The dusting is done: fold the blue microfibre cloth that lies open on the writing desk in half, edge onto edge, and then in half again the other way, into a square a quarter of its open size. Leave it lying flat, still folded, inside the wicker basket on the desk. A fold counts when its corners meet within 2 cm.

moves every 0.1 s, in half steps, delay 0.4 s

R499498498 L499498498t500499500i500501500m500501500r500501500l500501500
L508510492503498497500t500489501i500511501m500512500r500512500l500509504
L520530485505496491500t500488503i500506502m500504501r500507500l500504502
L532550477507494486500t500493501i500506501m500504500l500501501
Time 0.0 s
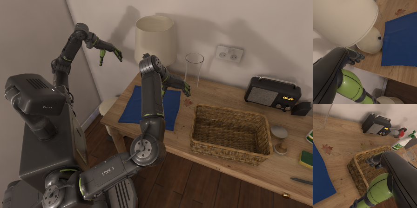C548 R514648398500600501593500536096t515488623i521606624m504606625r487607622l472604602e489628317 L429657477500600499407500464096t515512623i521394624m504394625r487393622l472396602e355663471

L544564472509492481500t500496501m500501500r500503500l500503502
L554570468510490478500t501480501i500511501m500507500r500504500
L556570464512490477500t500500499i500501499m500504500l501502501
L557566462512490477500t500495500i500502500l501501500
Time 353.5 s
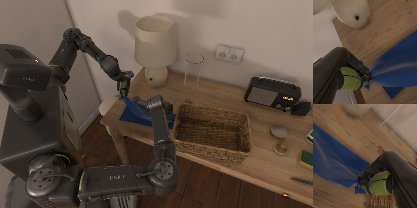C548 R499685398495600495537507593000t516540625i522551626m502548626r488547622l473549610e499636302 L451676432490597477459475412000t515460626i522448626m503451625r488453621l472451609e389618473

R502436505495500504500 L489454494
R502436504495500504500 L489452494
R502436504495500502500 L488452492e491478495
R502436504496500502500 L488452492
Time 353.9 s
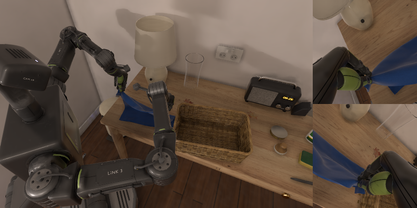C548 R500671399492599489536513592000t516540625i522551626m502548626r488547622l473549610e498629306 L448667432490597478459476412000t515460626i522448626m503451625r488453621l472451609e386615473

R502436504496500502500 L489450494
R502436504497500503500 L489446494
R503436503496500502500 L488444492498500501500
R503440503496500502500 L488446492
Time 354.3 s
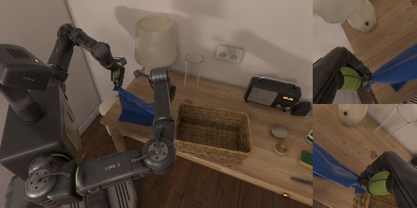C548 R500658401490599486536517592000t516540625i522551626m502548626r488547622l473549610e496621310 L446657431490597478459476412000t515460626i522448626m503451625r488453621l472451609e384611472

R502442504496500502500 L490448493
R502450504496500502500 L492454492e491474491
R501460502 L493462494e488470488
R502470499498500501500 L493472494e489476490
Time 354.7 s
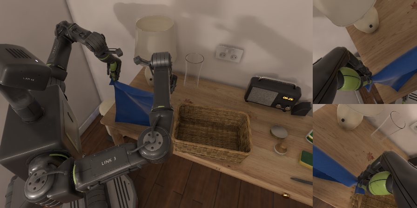C548 R501644402488598483536520591000t516540625i522551626m502548626r488547622l473549610e494614315 L443646430490597477459475412000t515460626i522448626m503451625r488453621l472451609e383608471

R499478498 L496480495e493486494
R499488498 L497488497e497494497
Le497498499
hold
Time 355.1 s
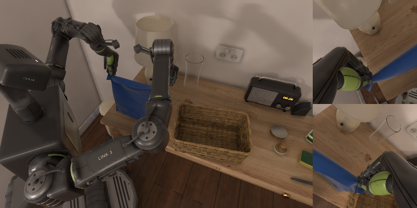C548 R502636403487597481536522591000t516540625i522551626m502548626r488547622l473549610e491609319 L442638429490597477459475412000t515460626i522448626m503451625r488453621l472451609e381602469

hold
hold
hold
R500498496
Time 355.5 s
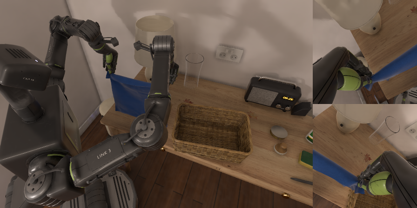C548 R502634403487597481535523591000t516541625i522551626m502548626r488547622l473549610e490608320 L442637429490597477460475412000t515460626i522448626m503451625r488453621l472451609e381601468

hold
hold
hold
hold
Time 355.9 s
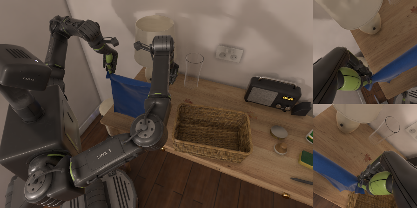C548 R502635403487597481536522591000t516541625i522551626m502548626r488547622l473549610e490608320 L442637429490597477460475412000t515460626i522448626m503451625r488453621l472451609e381601468

hold
R498498496
hold
hold
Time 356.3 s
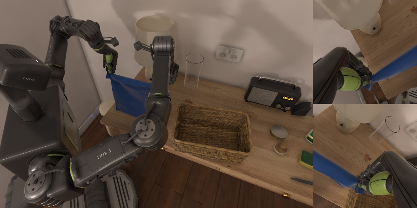C548 R502635403487597481536522591000t516541625i522551626m502548626r488547622l473549610e490608320 L442637429490597477460475412000t515460626i522448626m503451625r488453621l472451609e381601468

hold
hold
hold
hold
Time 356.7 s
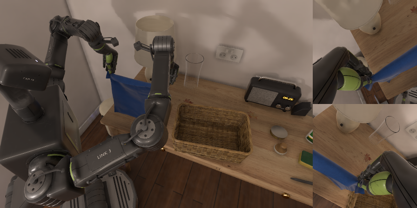C548 R502635403487597481536522591000t516541625i522551626m502548626r488547622l473549610e490608319 L442637429490597477460475412000t515460626i522448626m503451625r488453621l472451609e381601468

hold
hold
hold
R495500489 L495500489
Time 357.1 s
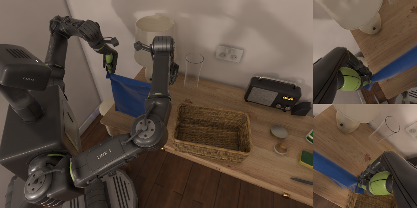C548 R502635403487597481536522591000t516541625i522551626m502548626r488547622l473549610e490608319 L442637429490597477460475412000t515460626i522448626m503451625r488453621l472451609e381601468

R492504482 L492504482498500501500
R491506474498500501500 L489506474
R488506473 L488508473
R489506474 L489506474498500501500
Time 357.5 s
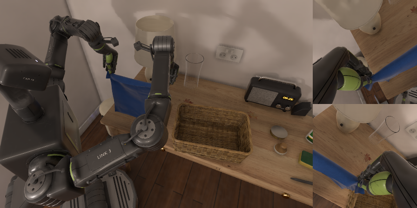C548 R501635402487597481536523591000t516541625i522551626m502548626r488547622l473549610e491609319 L441637428490597477460474412000t515460626i522448626m503451625r488453621l472451609e381601468

R490506478 L490504478
R493504484498500501500 L493502484
R495502489 L495504489
R498508496 L498508496
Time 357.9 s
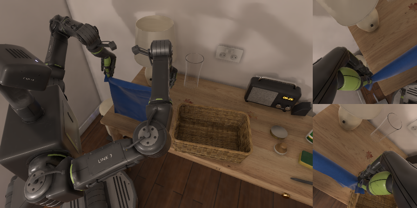C548 R499637397487597480536523590000t516541625i522551626m502548626r488547622l473549610e493610314 L439639423489596475460473413000t515460626i522448626m503451625r488453621l472451609e382600468

R502514504 L501516502
R506524513503500501500 L506524513502500499500
R510530524506500499500 L510530524505500498500
R515530533509500496500 L515528533511500495500
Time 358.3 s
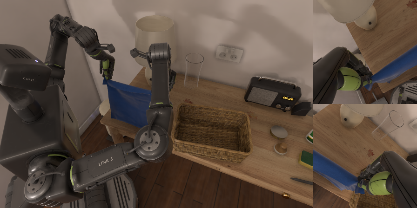C548 R498638395487597479535524590000t516541625i522551626m502548626r488547622l473549610e493611312 L438640422489596475460473413000t515460626i522448626m503451625r488453621l472451609e382600467

R518526540511500495500 L518526540513500494500
R518526545513500494500 L518524545515500494500
R519526544515500494500 L518524545515500494500
R519530542516500493500 L518528540516500493500
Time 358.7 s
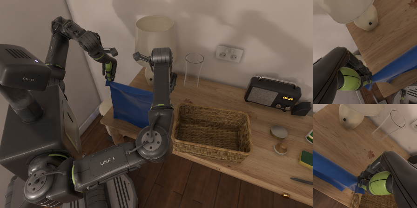C548 R501645401487598483536521591000t516541625i522551626m502548626r488547622l473549610e494614314 L441647427491597479459477412000t515460626i522448626m503451625r488453621l472451609e382604469

R517534538516500493500 L517532538518500492500
R516536537518500492500 L516536537518500492500e493518505
R515538535520500491500 L515538535517500490500e493514503
R515540533517502490500 L515538533517500490500e498520505
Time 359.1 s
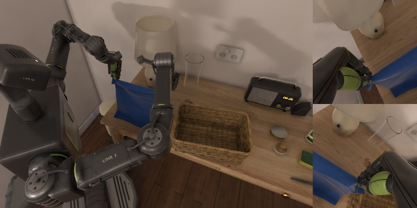C548 R505651411491599493536510593000t516541625i522551626m502548626r488547622l473549610e494619319 L445653438495599489458488410000t515460626i522447626m503451625r488453621l472451609e380609471

R515540533517502490500 L515540533518500492500
R513542536518500492500 L515542533518500492500
R515542533516500493500 L515540533516500493500
R515540533516500493500 L515540533514498492500
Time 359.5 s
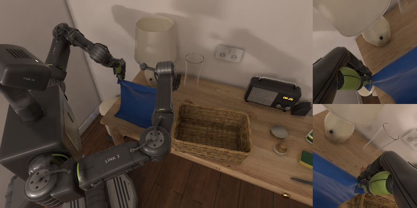C548 R509660420498600505537496593000t516541625i522552626m502548626r488547622l473549610e494626320 L449661446501600502458502409000t515460626i522447626m503451625r488453621l472451609e380613473

R515542533515500494500 L513542536514498492500
R515544533515500495500 L513542534513500494500
R514542531515500495500 L515542533513500494500
R512540527513500494500 L513540529513500494500
